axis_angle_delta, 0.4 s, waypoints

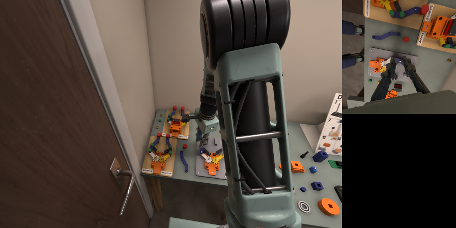R 449 71 894, 0 0 -100, 89 46 0, 25. Base. Camera -1 146 1537, 68 10 -73, 14 -99 0

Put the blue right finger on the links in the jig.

position: -2.3 2.2 -0.3; rotation: 0.00 0.01 -1.00 28.1; gripper: 2.2
base: 0.0 0.0 0.0
